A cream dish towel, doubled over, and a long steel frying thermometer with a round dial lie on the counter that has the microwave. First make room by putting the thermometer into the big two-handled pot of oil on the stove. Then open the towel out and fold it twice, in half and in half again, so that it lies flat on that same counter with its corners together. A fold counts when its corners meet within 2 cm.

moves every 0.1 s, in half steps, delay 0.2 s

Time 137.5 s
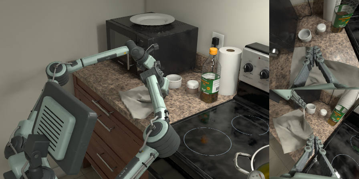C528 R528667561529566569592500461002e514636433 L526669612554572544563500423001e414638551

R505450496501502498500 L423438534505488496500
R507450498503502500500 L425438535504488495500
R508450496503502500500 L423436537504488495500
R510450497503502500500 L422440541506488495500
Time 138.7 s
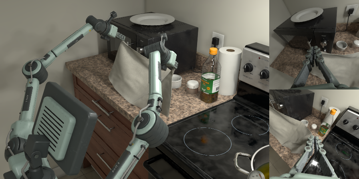C528 R537635562538555574589500455002e506630437 L478632650544551574585501448001e393638553

R534482521515502491500 L480490581524486488500
R537494524516502492500 L498502567524488488500
R537506521513502493500 L516510548520492490500
R529510518509500495500 L521514532516496492500
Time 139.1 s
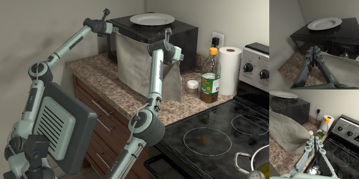C528 R544628567542545579588500453002e504632440 L469629670538533586591500460001e399641555

R517508511505500496500 L513508515
hold
hold
hold
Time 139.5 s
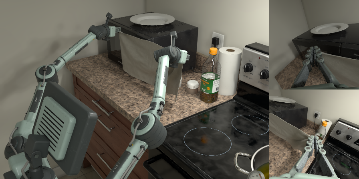C528 R550630571544538582588500452002e505636442 L472631677536522591593500463001e404645556

hold
hold
R498498499
hold
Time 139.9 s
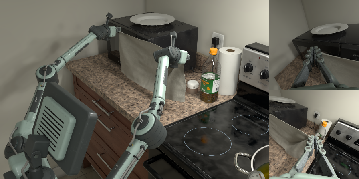C528 R550630571545537582588500452002e506636442 L473631677536521591593500463001e404645556

hold
hold
R498522499494500505500 L499524502493500502500
R495546496485500509500 L496546499485500506500
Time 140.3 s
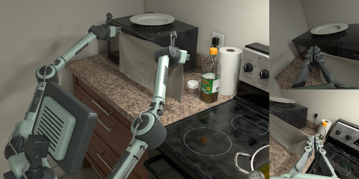C528 R550630571545537582588500452002e506636442 L473631677536521591593500463001e404645556

R485554491481500511500 L483552492477500510500
R471548482480500510500 L471546482473500512500
R460538474480500510500 L458536475470500512500
R453542469479500511500 L452540470467500513500
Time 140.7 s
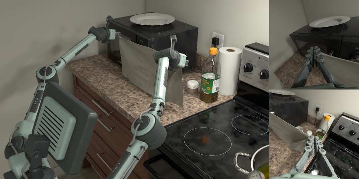C528 R548638570542547578588501452002e506637443 L471639677535533588593500463001e403646556

R446554465481500511500 L446552465470500512500
R438566462485502509500e520478462 L440564463474500510500
R437572461487500507500e518480461 L434572461478500508500
R438576459488500506500 L435576460481500508500
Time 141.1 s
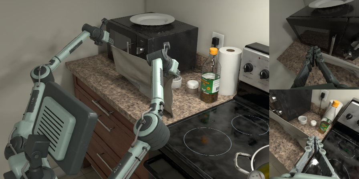C528 R538648563538560570588500452002e508634438 L461649670531554578593500463001e396645557

R438578459489500507500 L437578461482500506500
R438578462489500507500 L438578462484500505500
R438578462491500505500 L438580462486500505500
R440580463492500504500 L440582463491500505500
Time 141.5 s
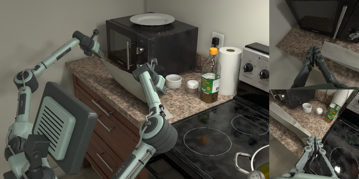C528 R524665554536567565588500452002e512630430 L447665661527567569593500463001e378652557

R443580463494500505500 L441580465493500502500
R444578464495500504500 L444578464494500501500
R449568468493498502500e497496500 L449570468494500501500
R454556472e493494502 L455558473496500502500
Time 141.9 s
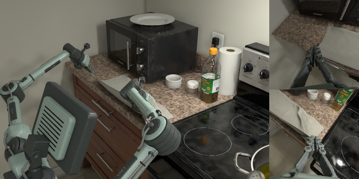C528 R510683546534572561587500452002e514629427 L433683653526572565593500463001e361666555

R463540476 L463542476
R472526481 L471526482
R486512489 L483512489
hold
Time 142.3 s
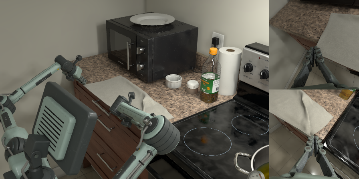C528 R500695539532573560588500452002e513628427 L423696646525574563593500463001e351679551

R500502500499500502500
hold
hold
R508480506500504500500 L508480506499504502500
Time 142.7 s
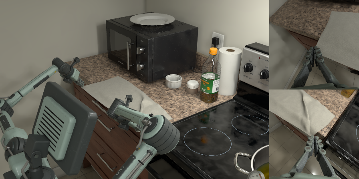C528 R498697538532574559588500452002e513628427 L421697645525574563593500463001e349682550

R517458511500508500500 L516460512499506502500
R523442516499510502500 L523444516500508500500
R530436521499510502500 L530436521500510500500
R541436529496510502500 L541434529496510502500
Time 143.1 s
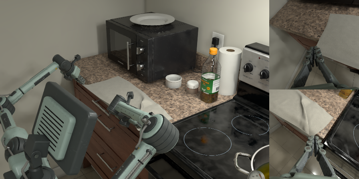C528 R500693539534574558586500450002e512627427 L423693646526574561592500461001e351678551

R552440538492508504500 L552440538492508504500
R560458544489504507500 L560458547491504505500
R561478545488502509500 L565478550494502505500
R552498541487500507500 L563498546498500503500
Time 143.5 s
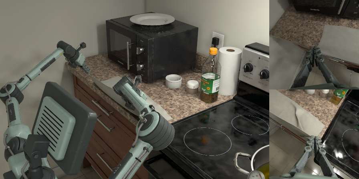C528 R507680544536576554583500444002e509628431 L430680651530576557589500455001e364663556

R538510532489500507500 L553514539
R527514524491500505500 L539518531504498498500
R521512516495500504500 L530514523
R509506507499500502500 L515508514
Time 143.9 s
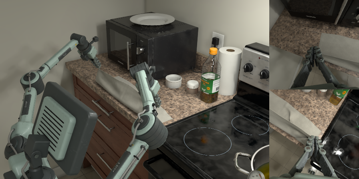C528 R520677554530585544582500443002e506636443 L445677662528580553588500453001e388654559

hold
hold
hold
hold
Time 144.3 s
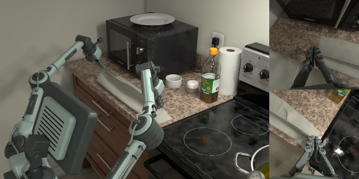C528 R523679556528587542582501443002e504640447 L450679665528579554589500454001e394654560

hold
R509510505 L515510509504500498500
R520522510 L532524520508498496500
R526534515 L546532526511496496500
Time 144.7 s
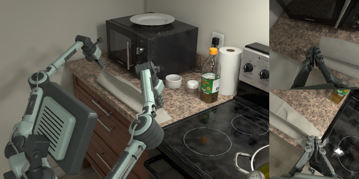C528 R523679556528586542582501443002e504640446 L449679665528579554589500454001e393654560

R527536514 L549534528513496493500
R529534512 L551534529513496493500
R529534512 L548536530512496494500
R525538514 L544538524511496496500
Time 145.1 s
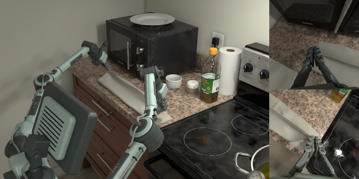C528 R528685559528586542583501444002e504645449 L459686671530573561590500456001e399658561

R519540512 L532540520508496496500
R514534508 L520534513
R512526504 L512524507
R506512502 L505512504
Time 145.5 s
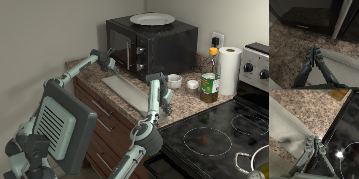C528 R533692561528586542583501444002e504651452 L467693676531568567591500458001e408663561

hold
R498500499498502499500
hold
R500500500500500500500
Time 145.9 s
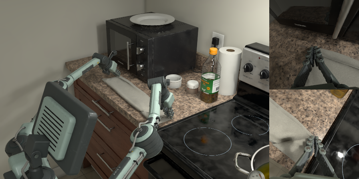C528 R535697562528586542582501443002e504653453 L470698677531567567591500458001e411665561

hold
R500502500500500500524 L500500500500500500525
hold
hold
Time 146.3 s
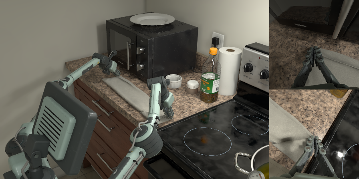C528 R535697562529586542582500443002e504653453 L469698677531567567591500458001e411665561

R500500500
hold
hold
hold
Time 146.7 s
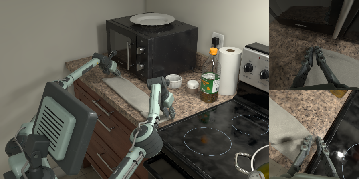C528 R535697562529586541582500443024e504653453 L469698677531567567591500458013e411665561

hold
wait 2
R496478495 L497478498
R494454488 L493456492500502500500
R495440468501502498500 L496446479499504502500
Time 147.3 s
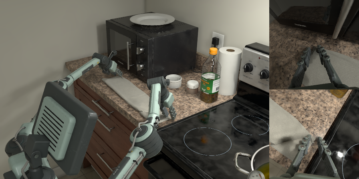C528 R534697562529586541582500443026e504653453 L469698677531567567591500458026e411665561

R498440448502504497500 L503452470498508503500e472466496
R504452427502508497500 L512466461498510503500e466470499
R506464411504508498500e547438404 L517482452495514504500e461480498
R507472404504508498500e543444399 L519492449495516504500
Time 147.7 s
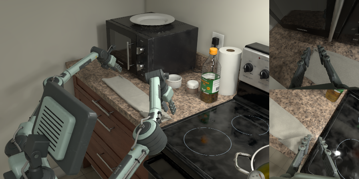C528 R533686556531585542581500442026e508644446 L469687673532568566589501455026e406659560

R508474402502510497500 L522492449495516504500
R509474401502510497500 L519492449494514505500
R509474401502510497500 L519492449494514505500
R506474401502510497500 L521492450495516504500
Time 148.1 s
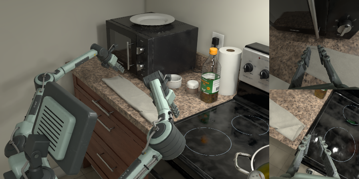C528 R535678535536583543577499436026e517631424 L473684662537571560584502446026e398655560

R508474402502510497500 L521492450495516504500
R509474401502510497500 L519494449494516505500
R508474402502510497500e499482408 L521494448494516505500
R508472402502510497500e494486409 L521494448494516505500
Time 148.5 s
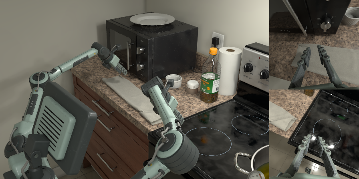C528 R536672513542580543572499431026e521625402 L478683651541575552577502436026e394654560

R508474402502510497500e494494409 L521492450495514504500
R509474401502510497500 L521492450495514504500
R509474401501510496500 L519492449495516506500
R508474402501510496500 L521492448495516506500
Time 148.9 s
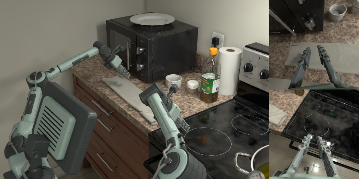C528 R538666491548577543567500426026e521623381 L483681639544578544569502428026e392653559

R508474402502510497500 L522492449495514504500
R508474402502510497500e482522412 L521492450495514504500
R508474405502510497500e480524418 L518492451494516505500
R506476414502508497500e483528428 L517494455495514504500
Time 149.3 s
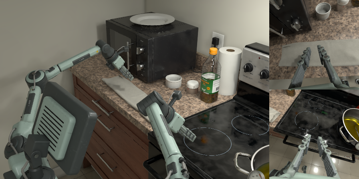C528 R539660469553574541561500421026e519626360 L487679628546581536560502420026e391652559

R507480427501508498500 L517496462495512504500
R504486442501506498500e497532462 L512498471495508504500
R505488458501504498500e504530475 L509498479499506502500
R503494477498504499500e505516491 L504498488500504500500
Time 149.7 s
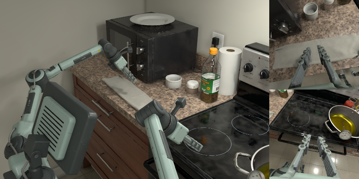C528 R541654450558571540557501418026e515632344 L491678618546584528551500414026e393650558

R501498493
hold
hold
L504522501500500500510
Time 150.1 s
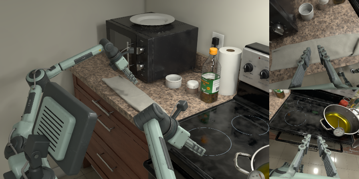C528 R541653444559570539555500416026e516637340 L492677615546585526549500413026e393650558

L508548503e499508504
L508564506
L509564505500498500500
L508560503
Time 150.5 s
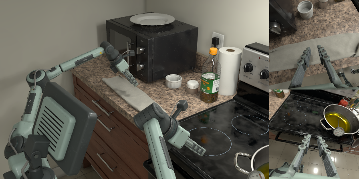C528 R541653444560570539555500416026e516636341 L493683615546585526549500413026e393651559

L505554504
L502540501
L500526500
L500514500
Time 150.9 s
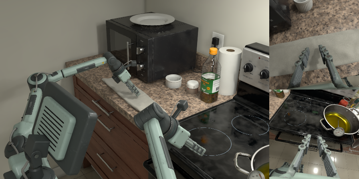C528 R541653445559570539555500416026e516636341 L495696616546585527550500413036e392656560

hold
hold
L500512500499500502490
L500512500499500502490
L500512500499500502490
